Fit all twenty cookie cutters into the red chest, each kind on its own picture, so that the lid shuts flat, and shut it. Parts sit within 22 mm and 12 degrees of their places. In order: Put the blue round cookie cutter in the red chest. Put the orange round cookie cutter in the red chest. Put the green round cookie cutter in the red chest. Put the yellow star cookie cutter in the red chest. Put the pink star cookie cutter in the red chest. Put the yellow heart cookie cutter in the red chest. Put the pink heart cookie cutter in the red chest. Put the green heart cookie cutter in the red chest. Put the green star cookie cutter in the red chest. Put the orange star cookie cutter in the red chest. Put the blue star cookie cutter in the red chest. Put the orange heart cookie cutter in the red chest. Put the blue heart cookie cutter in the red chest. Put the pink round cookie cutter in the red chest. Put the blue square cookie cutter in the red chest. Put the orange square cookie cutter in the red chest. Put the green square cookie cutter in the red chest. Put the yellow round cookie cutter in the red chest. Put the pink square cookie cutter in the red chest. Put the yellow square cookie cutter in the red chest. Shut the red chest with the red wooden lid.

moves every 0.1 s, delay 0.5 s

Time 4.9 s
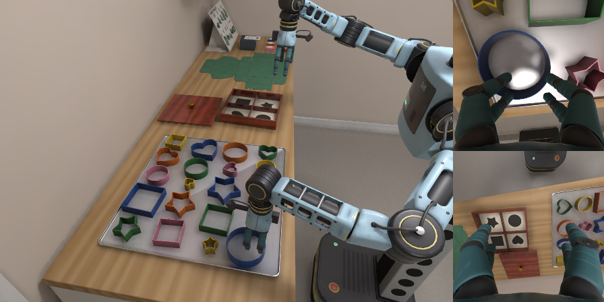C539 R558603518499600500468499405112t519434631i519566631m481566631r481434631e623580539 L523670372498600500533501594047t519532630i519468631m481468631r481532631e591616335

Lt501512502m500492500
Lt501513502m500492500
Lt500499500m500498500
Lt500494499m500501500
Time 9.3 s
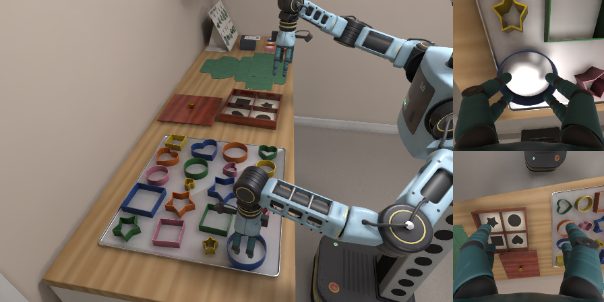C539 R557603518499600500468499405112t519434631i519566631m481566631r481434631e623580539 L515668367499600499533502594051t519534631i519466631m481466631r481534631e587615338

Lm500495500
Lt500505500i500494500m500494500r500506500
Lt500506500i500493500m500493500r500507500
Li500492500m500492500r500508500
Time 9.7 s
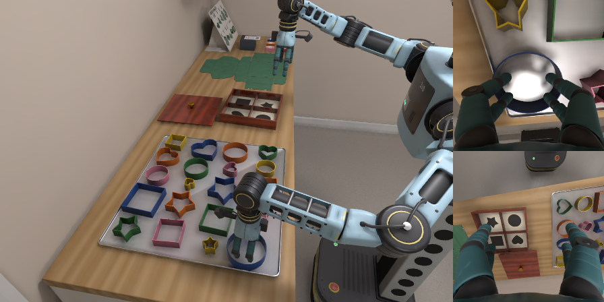C539 R557603518499600500469499405112t519434631i519566631m481566631r481434631e623580539 L515672367499600499533502594054t519535631i519465631m481465631r481535631e587617339

Lt500507500i500491500m500491500
Lt500508500i500490500m500490500r500509500
Li500489500m500489500r500510500
Lt500509500i500488500m500487500r500511500
Lt500510499i500487499r500512499
Li500486499m500485499
Lt500511499m500484499r500513499
Li500484498m500483498r500514498
Lt500512498r500515498
Lt500513498i500483498m500482498r500516498
Lt500514498i500482497m500481497
Li500481497m500480497r500517498
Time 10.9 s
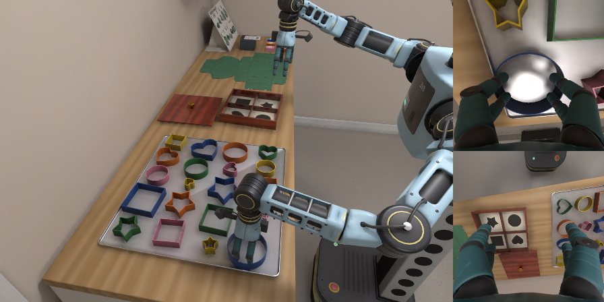C539 R557603518499600500469499405112t519434631i519566631m481566631r481434631e623580539 L516672367499600498533502594063t518540631i519461632m481461632r481539631e587617339

Lt500515499i500480497m500479497r500518498
Lt500515498i500479497m500478497r500519497
Lt500516498i500478496m500477496
Lt500517498i500477496m500476496r500520497
Li500476496m500475496r500521497
Lt500518498i500475496m500474496r500522497
Li500474496m500473495
Lt501519497i500473496m500472495r500523496
Lt501520497i500472495m500471494r500524496
Li500471495m500470494r500525496
Lt501521497i500470495m500469494
Li500469495m500468494r500526496
Lt501522496i500468494m500467493r500527495
Li500467494m500466493r500528495
Lt501523496i500466493m500465492
L501500500t501524496i500465493m500464492r500529494
Lt502525496i500465492m500463491r500530494
Li500464492r500531494
Lt502526495i500463491m500462490r500531493
Li500462491m500461490r500532493
Lt502527495i500461490m500460489r500533492
Lt502528495m500459489r500534492
Li500460489m500458488
Lt502529494i500459489m500457488r500535492
Li500458488m500456487r500536491
Lt502530494i500457488r500537491
Lt502531494m500455487
Lt502531493i500456487m500455486r500538490
Lt503532493m500454486r500539490
Li500455486m500454485r500539489
Lt503533492i500454486m500453485r500540489
Li500454485r500541489
Lt502534492i500453485r500541488
Lr500542488
hold
Lr500543487
Lr500544487
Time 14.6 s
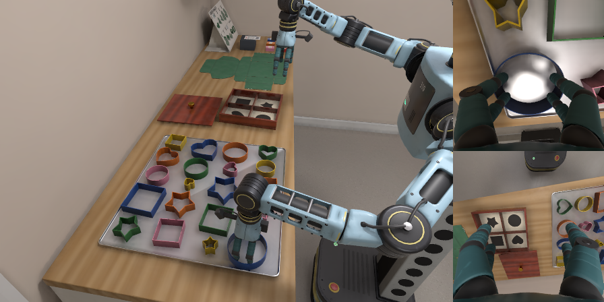C539 R557603518499600500468499405112t519434631i519566631m481566631r481434631e623580539 L516672367499600499533502594063t519541631i519461631m481461631r481540631e587617339

Lt503535492r500544487
Lr500544486
Lr500545486
Lt503535491r500545485
L501499500
L501497501t502534491
L501492501
L502485501
L502479501r500545485
L501475501
L501474501
L501473500t502533491
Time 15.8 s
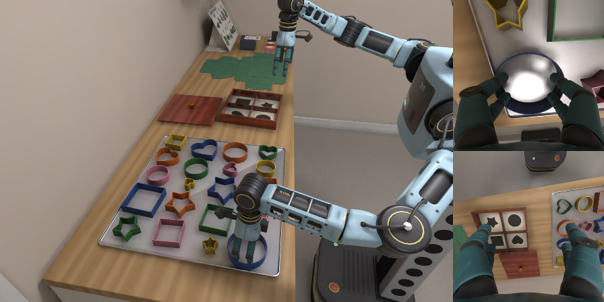C539 R557603518499600500468499405112t519434631i519566631m481566631r481434631e623580539 L515672367499600499533502594064t519541632i519461631m481461631r481541631e587617339

L502475500
L502477500
L502482500
L502486501
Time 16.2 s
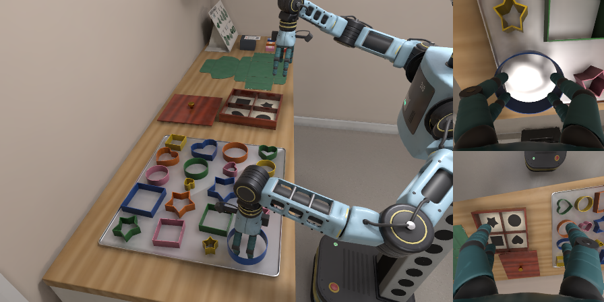C539 R557603518499600500469499405112t519434631i519566631m481566631r481434631e623580539 L515665367499600499533502594064t519541632i519461631m481461631r481541631e587615338

L502491501
L501495501
Lt502532492
hold
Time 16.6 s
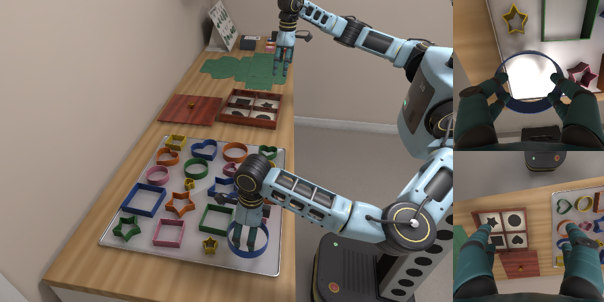C539 R557603518499600500468499405112t519434631i519566631m481566631r481434631e623580539 L516657367499600499533502594064t519541632i519461631m481461631r481541631e586612337

hold
B501499498
B504497491
B510492478
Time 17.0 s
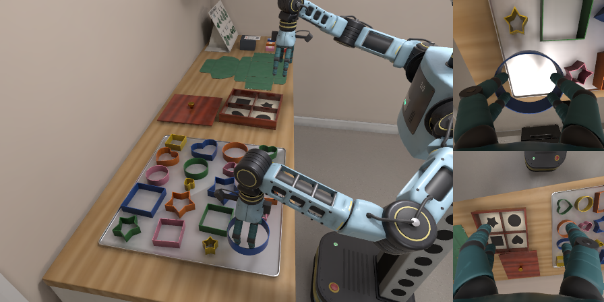C539 R557603518499600500468499405112t519434631i519566631m481566631r481434631e623580539 L516654367499600499533502594064t519542632i519461631m481461631r481541631e586611337

B516486464
B521481452
B526477442
B529474434
B531471429
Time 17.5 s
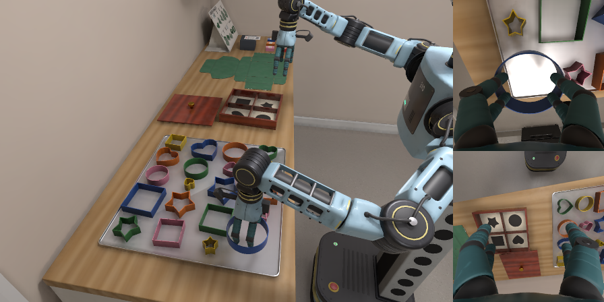C539 R558602519499600500467500405112t519434631i519566631m481566631r481434631e624580540 L515654369499600499534501594064t519541632i519461631m481461631r481541631e584611339

B531470426
B531471427
Lt502531492 B530473431
B527475437
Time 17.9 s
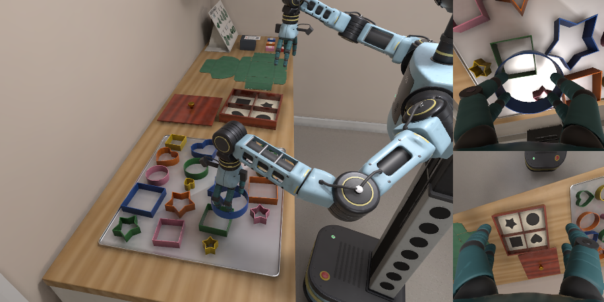C539 R565603545499600500455500411112t519434631i519566631m481566631r481434631e634580556 L502654402499600499547502588064t519541632i519461631m481461631r481541631e567611362

B523479446
B519484457
B514489470
B507494484
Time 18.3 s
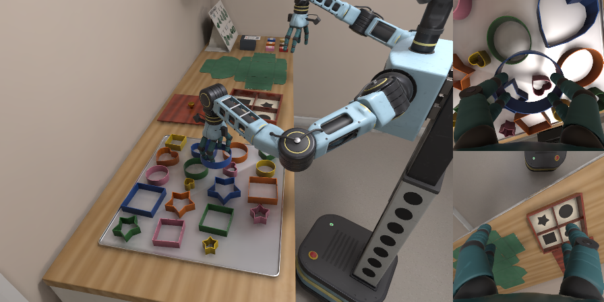C539 R585603582499600500436499423112t519434631i519566631m481566631r481434631e655580577 L492654456499600499565502576064t519542632i519461631m481461631r481541631e546611403

hold
hold
hold
hold
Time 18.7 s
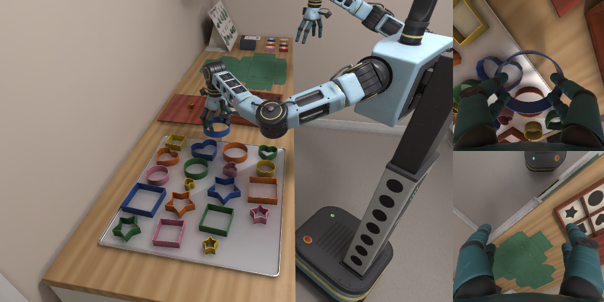C539 R605603607499600500424499435112t519434631i519566631m481566631r481434631e673580590 L492654499498600499577502564064t519541631i519461631m481461631r481541631e537611436

hold
hold
L502499499
hold
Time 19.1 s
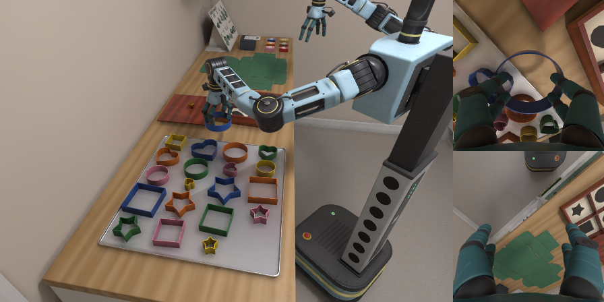C539 R609603610499600500423499437112t519434631i519566631m481566631r481434631e676580592 L493654505498600499578502562064t519541631i519461631m481461631r481541631e536611442

hold
hold
hold
L502499501
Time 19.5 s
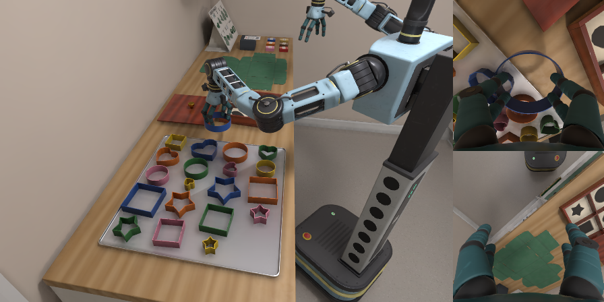C539 R608603610499600500423499437112t519434631i519566631m481566631r481434631e676580592 L493654505498600499578502562064t519541631i519461631m481461631r481541631e536611442

L504499501
L508499504
L514499508
L522500514
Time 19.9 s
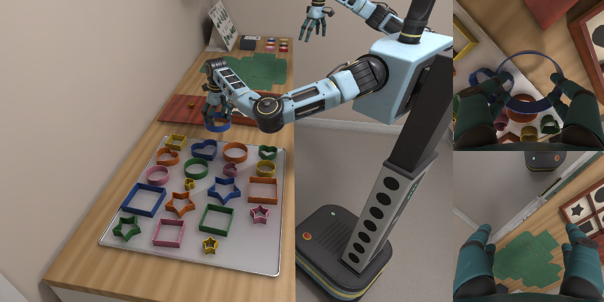C539 R608603610499600501423499437112t519434631i519566631m481566631r481434631e676580592 L493654505498600499578502562064t519541631i519461631m481461631r481541631e536611442

L531500520
L538500525
L542500528
L546499530
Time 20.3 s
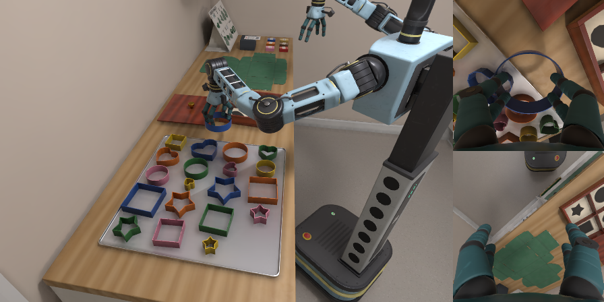C539 R608603610499600500423499437112t519434631i519566631m481566631r481434631e676580592 L494654505498600499578502562064t519541631i519461631m481461631r481541631e536611442

L547499531
L548499532e501505523
L548498532e500500524
L548498532e499498527
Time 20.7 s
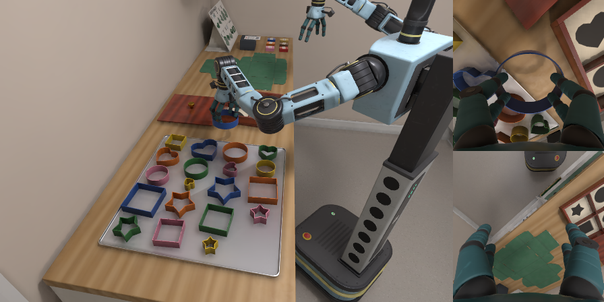C539 R608603610499600500423500437112t519434631i519566631m481566631r481434631e676580592 L503655512498600499578502562064t519541631i519461631m481461631r481541631e536613443

L547497532e500497529
L545498530e501497529
L542499527
L536503522
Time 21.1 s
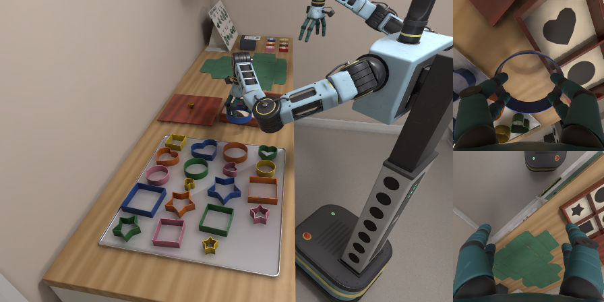C539 R608603610499600500423500437112t519434631i519566631m481566631r481434631e676580592 L518655522498600499578502562064t519542631i519461631m481461631r481541631e537616450

L528506517
L519509510
L512510506
L506509502
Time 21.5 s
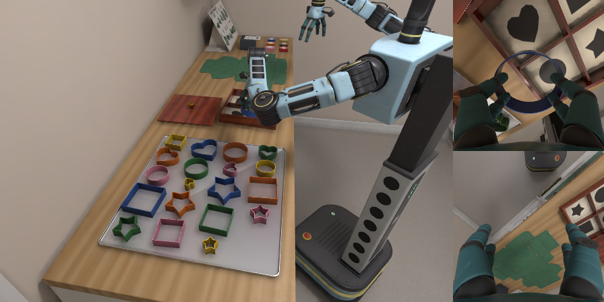C539 R608603610499600500423499437112t519434631i519566631m481566631r481434631e676580592 L534654534498600499578502562064t519542631i519461631m481461631r481541631e537615459

L503506500
hold
hold
hold
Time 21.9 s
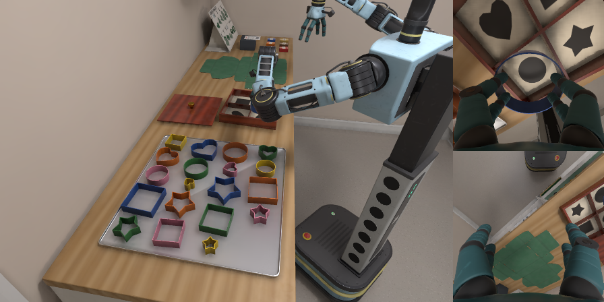C539 R608603610499600500423499437112t519434631i519566631m481566631r481434631e676580592 L545656540498600499578502562065t519542631i519461631m481461631r481541631e539617466

L501501499
L501503499
L501507499
L501510499t502532492
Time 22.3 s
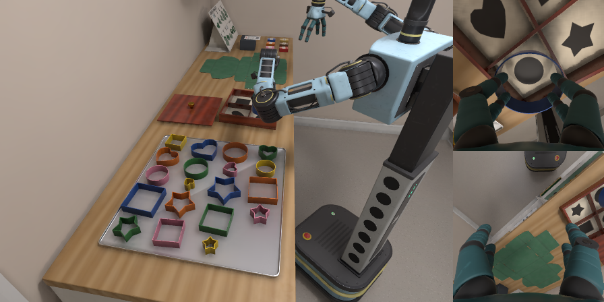C539 R608603610499600500423499437112t519434631i519566631m481566631r481434631e676580592 L546659541498600499578502562065t519542631i519461631m481461631r481541631e539618466

L502513499
L502516499
L502517499
L501517499
L501516499
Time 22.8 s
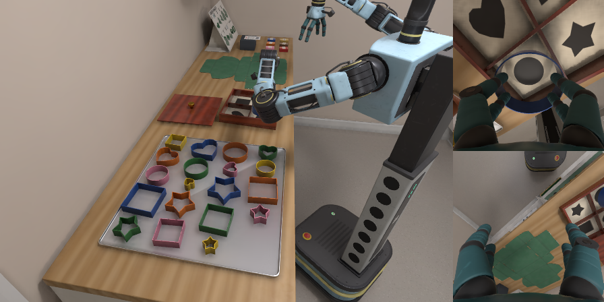C539 R608603610499600500423499437112t519434631i519566631m481566631r481434631e676580592 L546660541498600499578502562065t519542631i519461631m481461631r481541631e539618466

L501514499
L501510499
L501506499
hold
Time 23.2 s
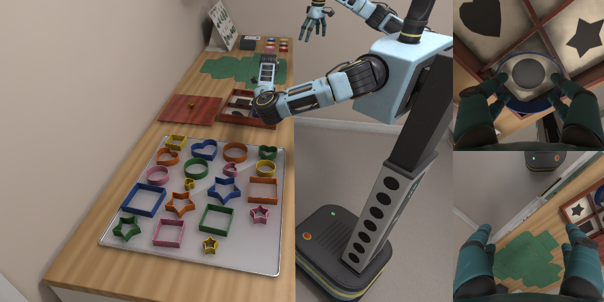C539 R608603610499600500423499437112t519434631i519566631m481566631r481434631e676580592 L546665541498600499578502562065t519542631i519461631m481461631r481541631e540620465

hold
hold
Lt500497500i500498500m500493500r500501500
Lt500491500i500507500m500502500r500492500
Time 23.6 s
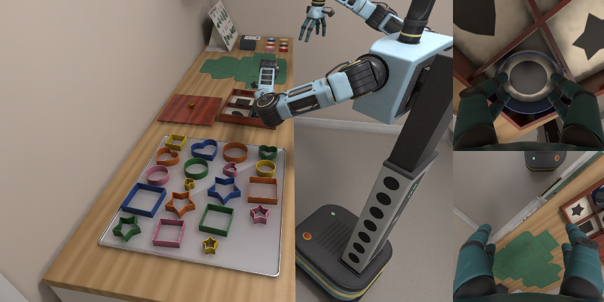C539 R608603610499600500423499437112t519434631i519566631m481566631r481434631e676580592 L546670541498600499578502562065t519542631i519461631m481461631r481541631e541621465

Lt500489500i500509500m500504500r500489500
L500502499t500493500i500506500m500506500r500494500
Lt500496499i500507499m500510499r500492499
Lt500497500i500504500m500504500r500496500
Li500503500m500505500
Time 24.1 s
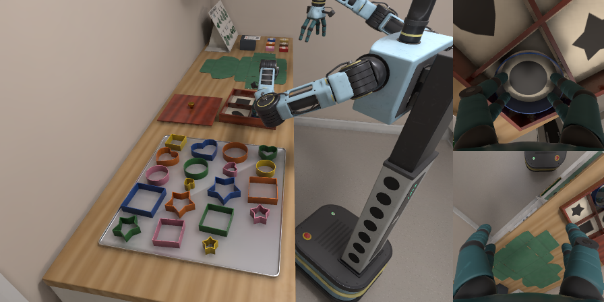C539 R609603610499600500423499437112t519434631i519566631m481566631r481434631e676580592 L546670541498600499578502562064t519541631i519461631m481461631r481540631e541621465

Lt500495499i500506499m500506499r500494499
Lt500499500i500501500m500501500r500499500
L501498499m500501500r500501500
L501495499m500499500
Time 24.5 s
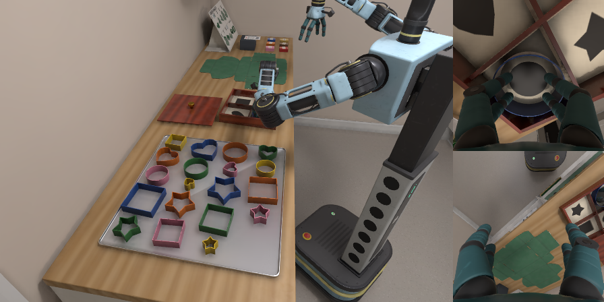C539 R608603610499600500423499437112t519434631i519566631m481566631r481434631e676580592 L546671541498600499578502562046t519531631i519469631m481468631r481531631e541622465

L500488499t500501500
L500481499i500499500
L500476499
L501475498
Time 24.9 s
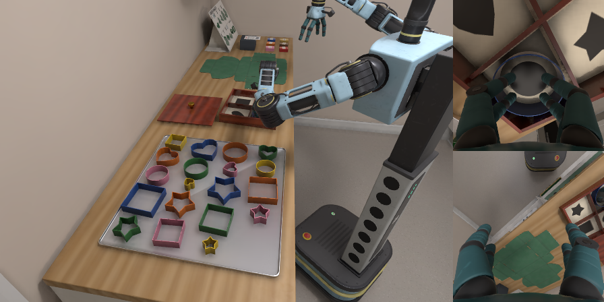C539 R608603610499600500423499437112t519434631i519566631m481566631r481434631e676580592 L546671541498600499578502562039t519528631i519473631m481472631r481527631e541622465

L499479495
L496484491
L491490482
L487494473
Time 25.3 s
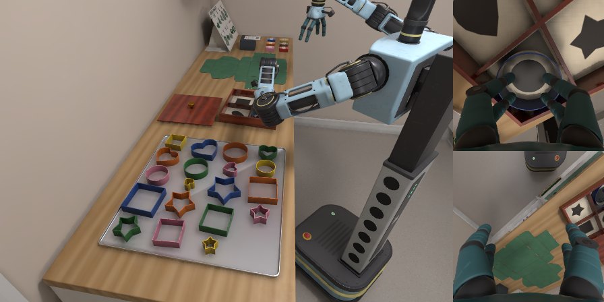C539 R608603610499600500423499437112t519434631i519566631m481566631r481434631e676580592 L546667541498600499578502562041t519529631i519472631m481471631r481529631e540621465

L482497463
L478499456
L474500451
L472500449
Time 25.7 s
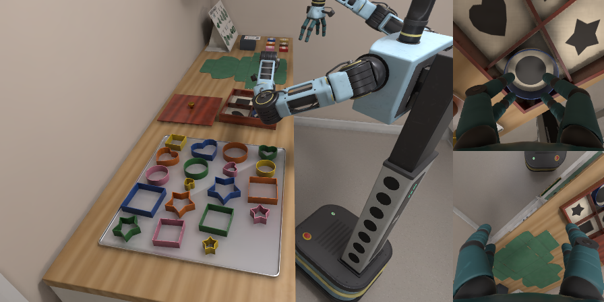C539 R608603610499600500423499437112t519434631i519566631m481566631r481434631e676580592 L545660539498600500578502562042t519529631i519471631m481471631r481529631e539618464

L472499448
L473499447
L473499447
L473499447
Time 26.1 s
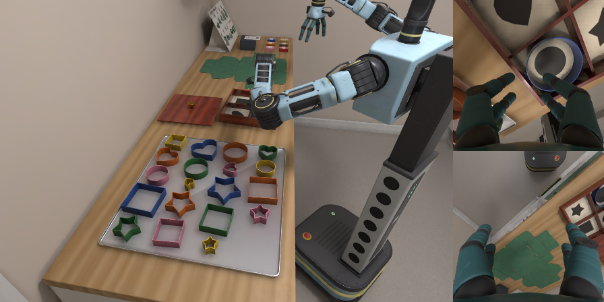C539 R608603610499600500423499437112t519434631i519566631m481566631r481434631e676580592 L539659527498600500578502562042t519529631i519471631m481471631r481529631e537615452

L473499447
L473499447
L474499449
L475500453
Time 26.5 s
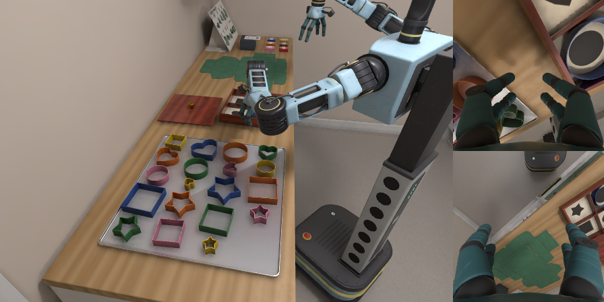C539 R608603610499600500423499437112t519434631i519566631m481566631r481434631e676580592 L529659509498600500578501562042t519529631i519471631m481471631r481529631e537608434

L479504460
L484508468
L490512479
L494513487
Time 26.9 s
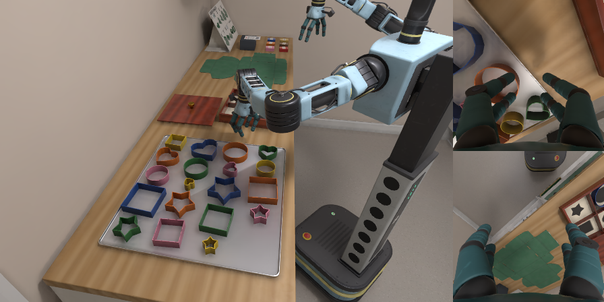C539 R608603610499600500423499437112t519434631i519566631m481566631r481434631e676580592 L519659491498600500578501562042t519529631i519471631m481471631r481529631e540595419

L498511494
L500507498
hold
hold
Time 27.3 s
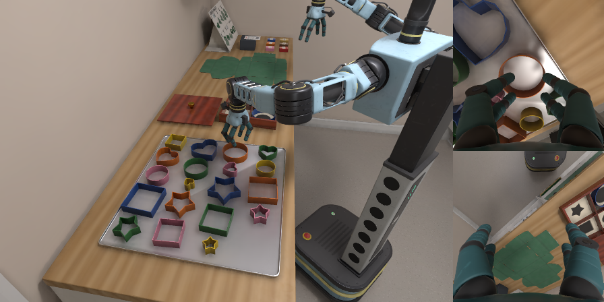C539 R608603610499600500423499437112t519434631i519566631m481566631r481434631e676580592 L512661477499600500578501562042t519529631i519471631m481471631r481529631e545585412

hold
hold
hold
hold
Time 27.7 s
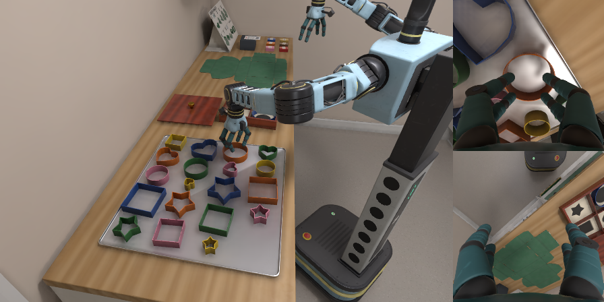C539 R608603610499600500423499437112t519434631i519566631m481566631r481434631e676580592 L510665475498600499578502562042t519529631i519471631m481471631r481529631e545585411

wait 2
L502502500
L502504500
L501508500
L501511499
L501513499
L502514499
L502511500
L502508500t500506500i500494500m500494500r500506500
